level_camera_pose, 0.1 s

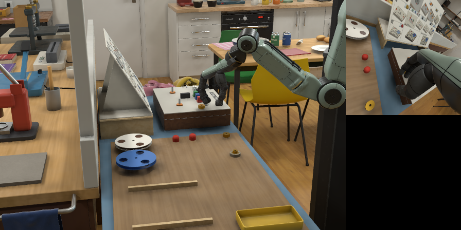R 137 526 1616, 0 100 0, -82 -1 57, 33, tips 19 30 148, 30 82 150, 8 82 150, -13 48 79. Base. Camera 656, -1 34 94, 100 2 0
R534632654500600500418499557033t500500500i500500500m500500500r500500500 B500500500

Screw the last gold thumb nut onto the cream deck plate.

R537634651500600500410500544033t500499500r500500499
